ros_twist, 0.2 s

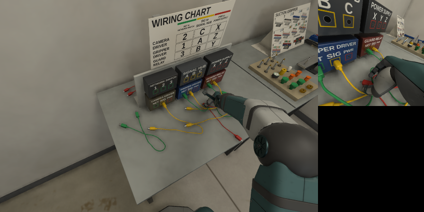R 454 584 30, -20 37 -91, 92 38 -5, 16, tips 15 25 124, 15 69 125, 6 44 74. Base. Head 63 53. Camera -26 240 692, 28 54 -80, 89 -45 0

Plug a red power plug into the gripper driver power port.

twist: {linear: {x: -0.005, y: -0.008, z: -0.017}, angular: {x: 0.00, y: 0.00, z: 0.00}}
gripper: {position: 0.016}
thumb: {thumb_x: 0.000, thumb_y: 0.000, thumb_z: 0.000}
index: {index_x: 0.000, index_y: 0.000, index_z: 0.000}
middle: {middle_x: 0.000, middle_y: 0.000, middle_z: 0.000}
cmd_vel: {linear: {x: 0.000, y: 0.000}, angular: {z: 0.00}}
head: {pan: 0.00, tilt: 0.00}
